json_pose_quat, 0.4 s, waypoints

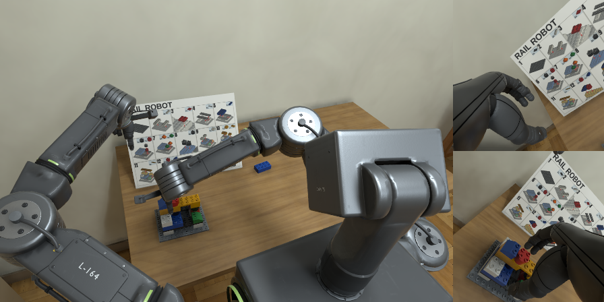R 463 176 174, 1 0 -100, 99 -10 0, 55, tips 12 6 105, 20 73 106, 5 73 106, -8 34 55, -18 33 50. L 619 240 288, 0 -1 -100, -100 0 0, 41, tips 13 -13 105, 20 -67 105, 5 -66 106, -8 -34 56, -18 -33 50. Base. Camera -57 245 789, 70 -32 -64, -38 -92 4
{"right": {"position": [0.463, 0.176, 0.174], "rotation": [0.000, 0.743, 0.669, 0.003], "gripper": 0.055, "thumb": [0.012, 0.006, 0.105], "index": [0.020, 0.073, 0.106], "middle": [0.005, 0.073, 0.106], "ring": [-0.008, 0.034, 0.055], "little": [-0.018, 0.033, 0.050]}, "left": {"position": [0.619, 0.240, 0.288], "rotation": [0.002, 0.707, -0.707, 0.002], "gripper": 0.041, "thumb": [0.013, -0.013, 0.105], "index": [0.020, -0.067, 0.105], "middle": [0.005, -0.066, 0.106], "ring": [-0.008, -0.034, 0.056], "little": [-0.018, -0.033, 0.050]}, "base": [0.000, 0.000, 0.000]}

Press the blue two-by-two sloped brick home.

{"right": {"position": [0.415, 0.175, 0.208], "rotation": [0.000, 0.743, 0.669, 0.000], "gripper": 0.081, "thumb": [0.013, -0.011, 0.104], "index": [0.020, 0.089, 0.105], "middle": [0.005, 0.090, 0.106]}, "left": {"position": [0.618, 0.240, 0.289], "rotation": [0.001, 0.707, -0.707, 0.002], "gripper": 0.042}}
